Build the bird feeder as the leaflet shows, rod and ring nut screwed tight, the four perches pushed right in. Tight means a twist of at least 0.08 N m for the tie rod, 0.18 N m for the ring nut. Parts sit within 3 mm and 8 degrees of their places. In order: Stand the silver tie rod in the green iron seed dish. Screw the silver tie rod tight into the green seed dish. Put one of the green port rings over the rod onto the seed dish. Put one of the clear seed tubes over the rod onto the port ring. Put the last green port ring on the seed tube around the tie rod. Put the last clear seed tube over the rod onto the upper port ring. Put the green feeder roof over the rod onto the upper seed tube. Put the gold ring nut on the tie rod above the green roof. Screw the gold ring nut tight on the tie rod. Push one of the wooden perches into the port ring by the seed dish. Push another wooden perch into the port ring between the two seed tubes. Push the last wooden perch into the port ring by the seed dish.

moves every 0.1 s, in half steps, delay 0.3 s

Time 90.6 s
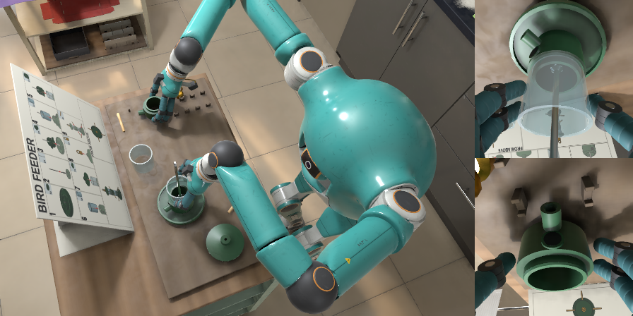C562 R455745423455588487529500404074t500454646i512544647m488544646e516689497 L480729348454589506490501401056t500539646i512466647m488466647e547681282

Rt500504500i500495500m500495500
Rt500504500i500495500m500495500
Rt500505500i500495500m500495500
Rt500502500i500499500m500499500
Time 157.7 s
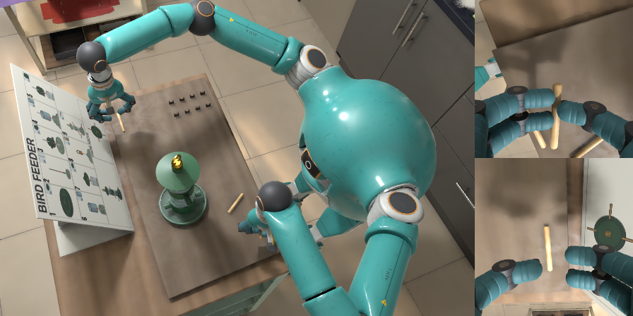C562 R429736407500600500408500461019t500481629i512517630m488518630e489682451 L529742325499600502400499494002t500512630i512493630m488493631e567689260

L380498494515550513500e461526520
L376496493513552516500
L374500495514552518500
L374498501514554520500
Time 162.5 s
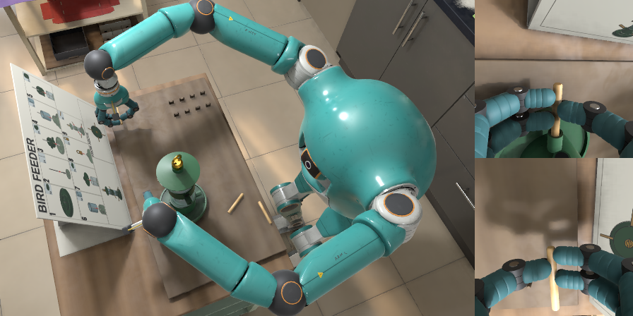C562 R431743408500600500408500462001t500489630i512507631m488508631e490684455 L462747337480590538459457581001t500512630i512493631m488493631e540707283

R528476476500434500500t500510494m500493496e506484499 Lt500502500i500498500m500498500
R533472471498414500500e506484501 Lt500504500i500496500m500496500
R536470468498402500500e507488503 Lt500508500i500491500m500490500
R537470470500396500500e504490499 L500498498i500490500m500489500
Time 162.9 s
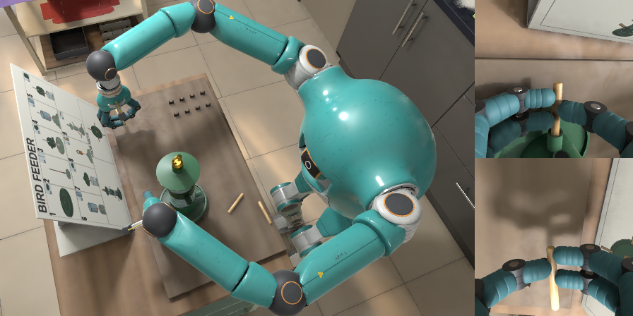C562 R435740405500600500422500437001t500489630i512507631m488508631e490682455 L463747337480590538459457581003t500513630i512492631m488493631e540707283

R536468468500394502500e504490497 L505486493500498500500m500492500
R536468468498394500500e501494496 L513472485500494498500
R536472468498394500500e501494496 L531462473498482490500
R536472468500392500500e503492493 L550456465496466482500t500498500i500501500m500501500
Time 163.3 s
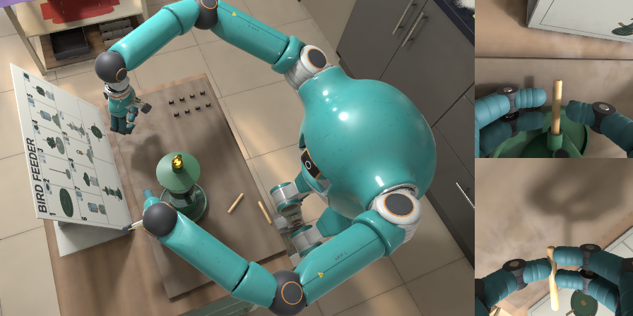C562 R442734399500600500476500403001t500489630i512507631m488508631e491680455 L463746337480590538459457581019t500520630i512484630m488483631e540707283

R536472466500392500500e502492489 L576462460494446473500
R536474466500394500500e499496486 L596474462493430467500
R536472466498394500500e500496488 L611482471491422467500
R536474468498392500500e497498484 L621492484491418467500
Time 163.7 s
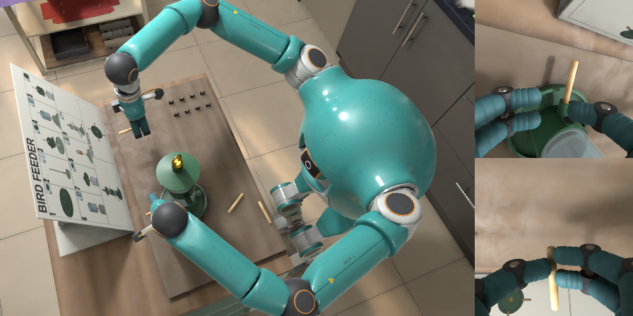C562 R449728392500600499553499415001t500489630i512507631m488508631e491678454 L471738331482593533441463572021t500520630i512482631m488482631e544702278

R534478469498392500500e499494484 L624494499490420469500e547458470
R534482467498396500500 L625500511488422472500e537456482
R535488460498408500500 L624500526485424478500
R536496456498424502500 L621502535486428480500
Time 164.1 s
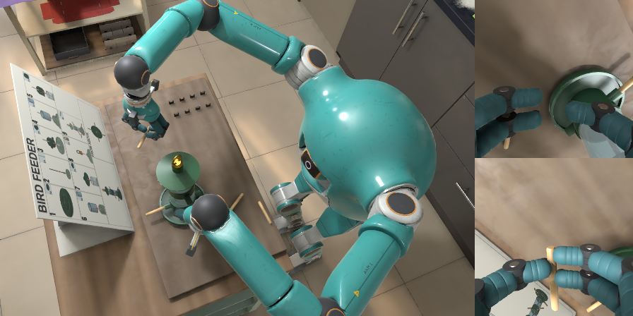C562 R458722384501600499599499488001t500489630i512507631m488508631e491677450 L499734326490598517403486520019t500518630i512483630m488482631e558692266

R532504459500450502500 L616502538487438484500
R526508466500474500500 L606504538489452488500
R514508481 L586502532494468493500
R505504493 L562502524497482495500
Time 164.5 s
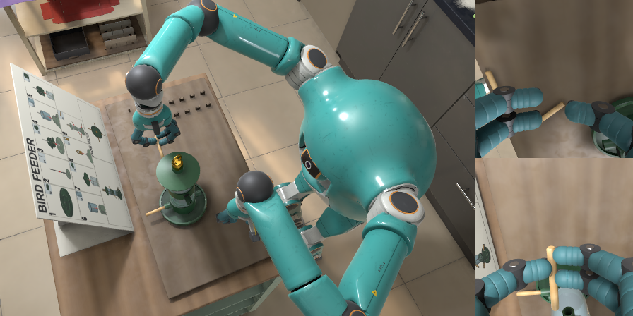C562 R466720375501600499591500542001t500489630i512507631m488508631e490678445 L524734332497600503405498469019t500518630i512483630m488482631e562684265

R500500500500500500500 L533500514
R498500500 L509500506
hold
hold
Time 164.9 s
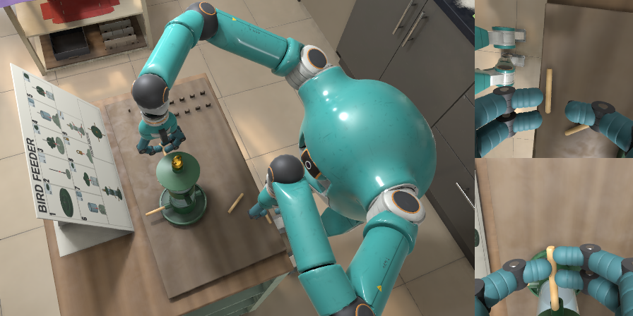C562 R468721373501600499588500547001t500489630i512507631m488508631e490678443 L538735338499600500411499454019t500518630i512483630m488482631e562680267

R500508502 L500516502
R503514504 L499534504
R500516502 L497552505
R502512500t500509494i500492496m500494497 L496560503500502500500e487528497
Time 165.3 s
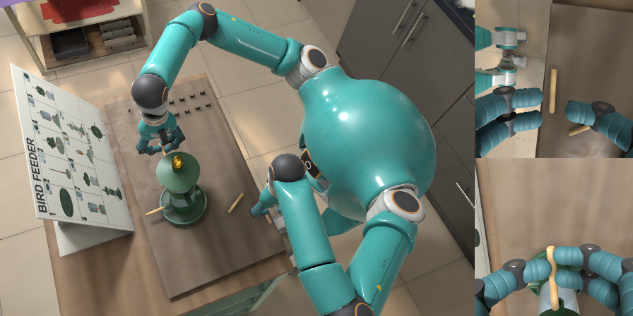C562 R467721373501600499588500547001t500489630i512507631m488508631e490678443 L538735338500600500411500455019t500518630i512483630m488482631e562680267

R503508495 L500560502e487528498
R505504493 L500552502e491524496
R508502488 L500536500e494516499
R509498484 L500522500t500496500i500504500m500505500
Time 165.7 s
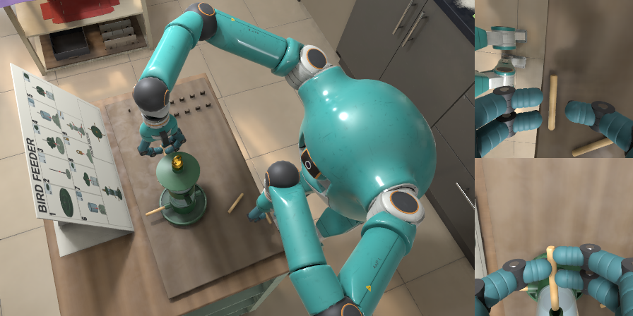C562 R468724373501600499588500547001t500489630i512507631m488508631e489679444 L538748339500600500410500456019t500518630i512483630m488482631e558687267

R510498480 L500510500i500505500
R508502480 L502508500t500496500i500505500m500505500
R507502484 Li500505500m500505500
R506500489 Lt500498501m500504501
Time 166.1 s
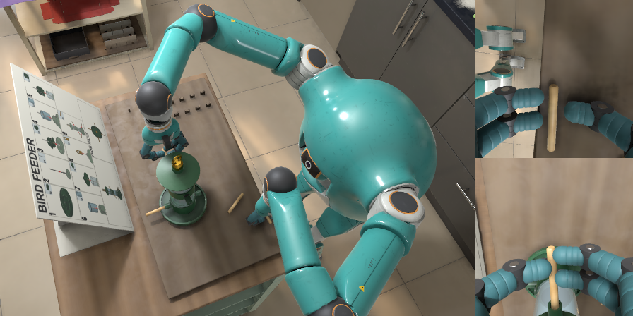C562 R470724370501600499588500547001t500489630i512507631m488508631e489679441 L537753339500600500410500456013t500516629i512485630m488485630e557689267

R503500493 Lt500497501i500504501m500504501
R501500496498500500500 Lt500497501i500504501m500504501
R501500496 Lt500499501i500504501m500504501
Lt500500499i500501500m500501500
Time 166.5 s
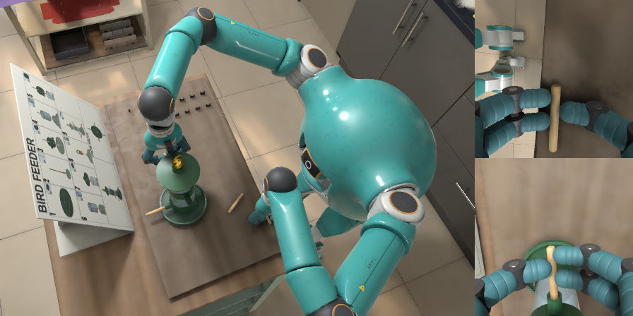C562 R471725368501600499589500546001t500489630i512507631m488508631e489679439 L537753339500600500410500456005t500513629i512490630m488490630e557689267

Lt500497498i500502499m500502499
Lt500494496i500503497m500504497
Li500504498
Lt500493497i500505498m500505498
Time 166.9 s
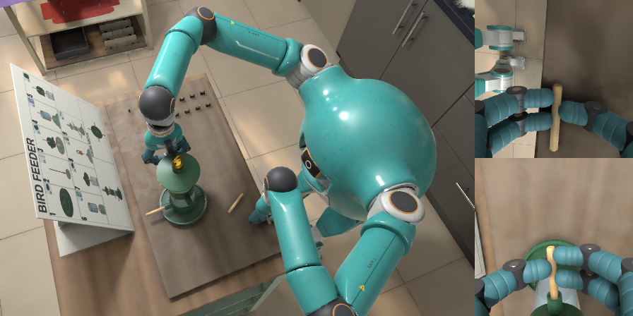C562 R471725367501600498589500546001t500489630i512507631m488508631e489679439 L538753339500600500410500456003t500512629i512492630m488492630e557689267

L500500498t500496499i500503500m500503500
L500492498t500498501i500501501m500501501
L500474498t500498500i500501500m500501500
L500458498t500497499i500503499m500503499
L500454498t500496498
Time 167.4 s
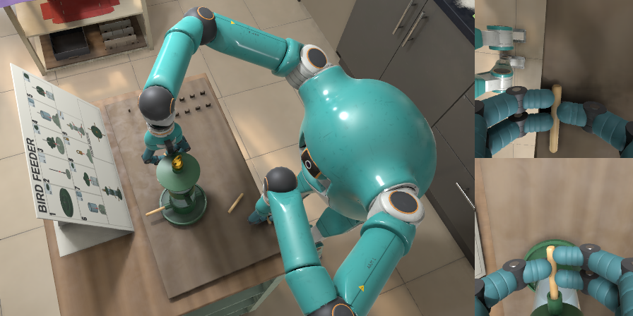C562 R471725367501600498589500546001t500489630i512507631m488508631e489679439 L537753339500600500410500456002t500511628i512492630m488492630e557689267

L500460500i500504498m500504498
L500476500t500495497
Lt500494497i500505498m500505498
Lt500494496
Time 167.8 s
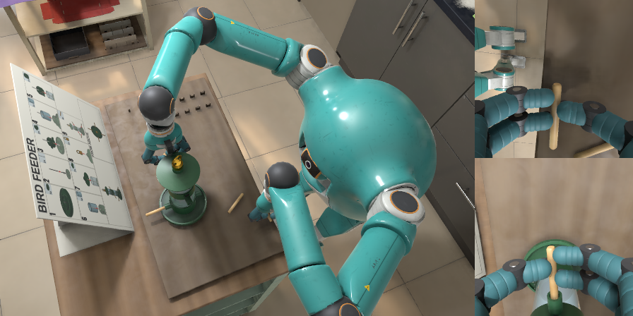C562 R471725367501600498589500546001t500489630i512507631m488508631e489679439 L537745339500600500410500455002t500511629i512492630m488492630e559684267

hold
Rt500507496i500494497m500496498 L498498498t500493496i500506497m500506497
Rt500502499i500498499m500499500 L484488491t500492495m500506496
R501498496t500499500i500501500m500501500 L467478480i500507496m500507496
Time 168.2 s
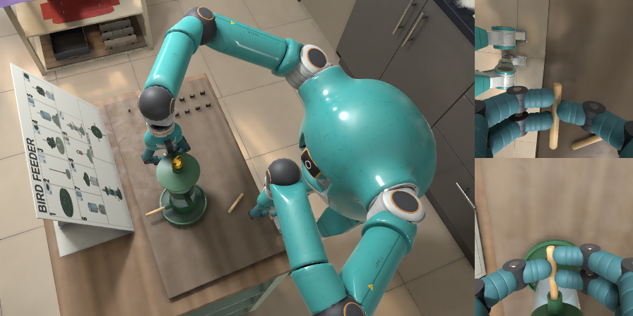C562 R471725367501600498589500546001t500489630i512507631m488508631e489679439 L537743339500600500410500455002t500511630i512492631m488493631e559684267

Rt500498500i500502500m500502500 L447464470500498500500t500491494
Rt500496500i500504500m500504500 L429454463
Rt500495500i500506500m500505500 L418446457500498502500
R500498502t500492500i500510500m500509500 L412442457e496484511
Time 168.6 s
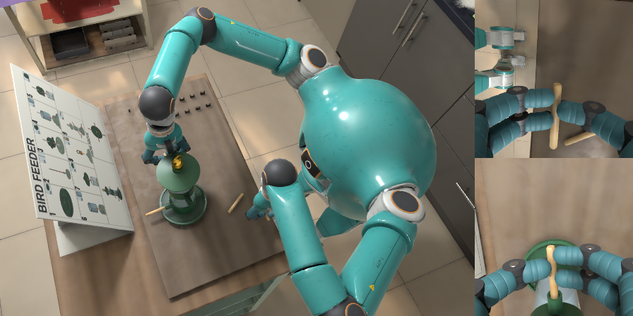C562 R471724367501600498589500547002t500489630i512508631m488508631e489679439 L533739336500600500410500455002t500511630i512493631m488493631e560683267

R498484502e506488499 L408442458e486482519
R497468507 L407446462498498500500e475488528
R491452518 L414460477498498502500e468492533
R488444531t500502499i500499499m500500499 L423476491498498502500e465494538
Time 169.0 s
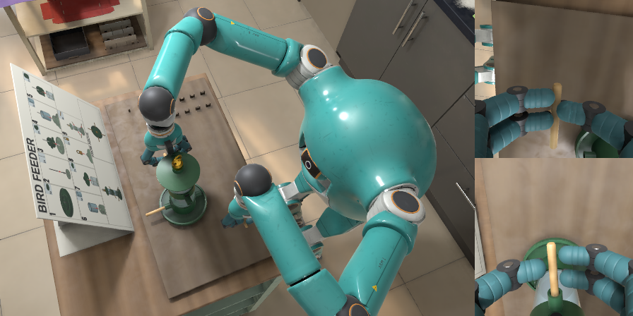C562 R471724367501600498589500547013t500483630i512514631m488514631e489679439 L518729328500600501411501454002t500511630i512493631m488493631e560682268

R485448536m500499499 L439490502
R486464533m500499500 L459502510
R490482520 L479504508
R497494507
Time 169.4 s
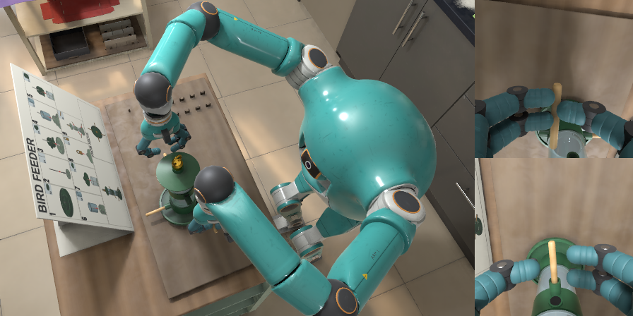C562 R469715370501600498589500546022t500480630i512519631m488518631e491675441 L499720322501600500412501453002t500511630i512493631m488493631e554680274

hold
hold
R521508494502510500500 L500508500
R547518488502524500500 L502514500500498500500
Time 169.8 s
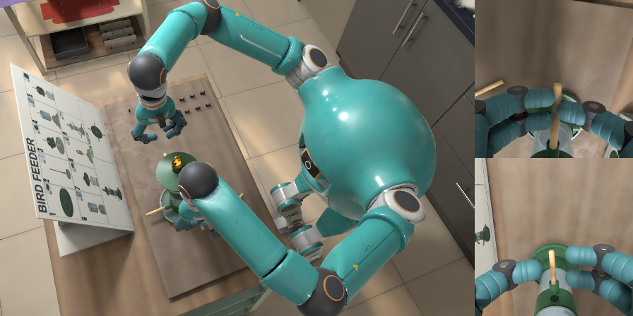C562 R467710375501600498589500546019t500482629i512518631m488517631e492674443 L494720323500600500412500453002t500511630i512493631m488493631e550680278

R574528481500540500500 L502514500
R594536473500554500500e507486505 L500512502502498502500
R607542466502566500500e508480490 L497508507
R610546459502570498500e507480476 L496502509500498500500
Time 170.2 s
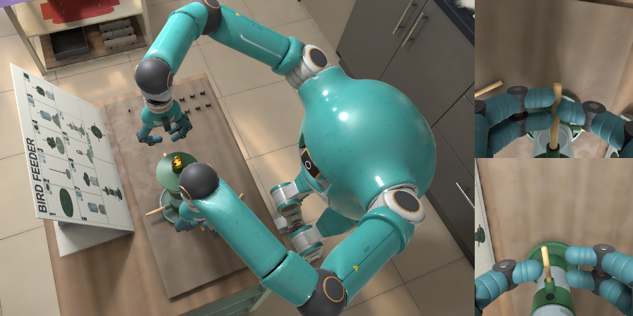C562 R474712373500600499593500535019t500482629i512518630m488517631e492673444 L494722323500600500412500452002t500511630i512493631m488493631e551681277

R605552452502572498500 L493502514
R599554445502570498500 L491500516
R592554441502564498500 L489500518t500492494
R579552439500554498500e512488426 L491500518
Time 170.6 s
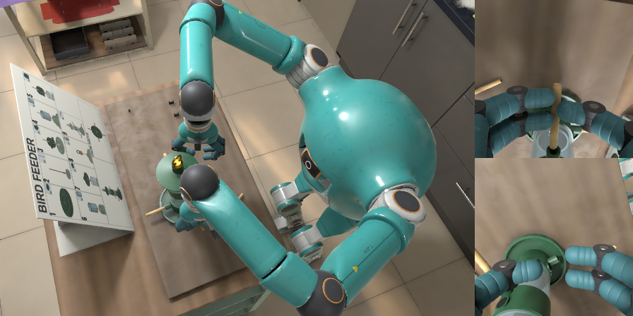C562 R494720367500600499600500495019t500482629i512518630m488517631e493670442 L494723324500600500413500451002t500511630i512493631m488493631e550681278

R561542449500538500500 L493500516
R543530463500524500500 L494500511i500506497m500506497
R523516481 L495500507
hold
